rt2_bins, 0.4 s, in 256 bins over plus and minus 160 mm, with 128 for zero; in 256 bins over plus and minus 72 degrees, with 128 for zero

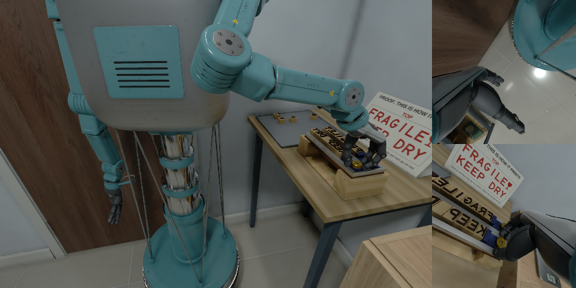R -129 -533 900, 0 0 -100, 10 -99 0, 32, tips 15 24 124, 22 70 125, 4 71 125. L -74 279 542, -82 -3 -57, -54 -29 79, 96, tips 15 12 123, 21 -106 124, 4 -106 125. Base. Camera -648 -204 1268, 85 8 -52, 8 -100 -3

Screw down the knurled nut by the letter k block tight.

0 128 129 139 128 128 140 169 128 128 128 127 128 128 128 128 128 128 128 128 128 128 128 0 128 128 128 128 128 128 128 128 128 128 128 128
